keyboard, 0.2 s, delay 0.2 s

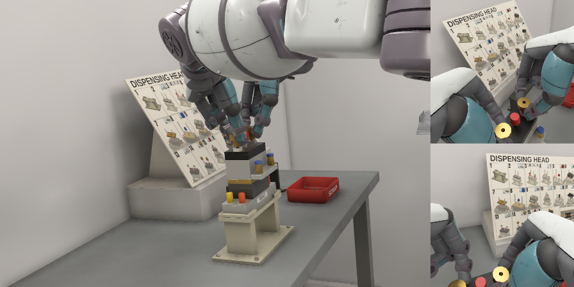R 54 170 1052, -37 91 -18, -43 0 90, 9, tips 21 37 153, 24 78 154, 9 55 79. L 16 169 988, 36 92 18, 44 0 -90, 8, tips 21 -38 152, 23 -78 154, 9 -56 79. Camera 404, -2 18 98, 99 11 0

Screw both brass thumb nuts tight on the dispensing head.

R> x9 L> x8
